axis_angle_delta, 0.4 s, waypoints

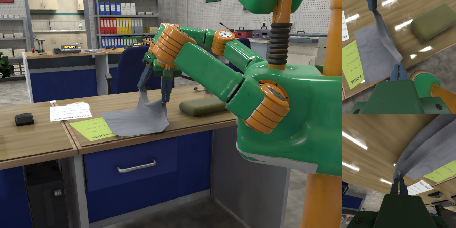R 538 -295 248, 49 -9 -87, 20 98 2, 2. L 379 -121 246, 21 -42 -88, -91 -40 -2, 2. Camera 67 771 476, 30 -91 -29, -95 -31 -1

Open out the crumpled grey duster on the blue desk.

right position: -4.4 -4.8 -6.3; rotation: 0.09 0.99 0.07 13.6; gripper: 0.0
left position: -4.6 -4.8 -6.3; rotation: -0.38 0.91 -0.12 5.6; gripper: 0.0
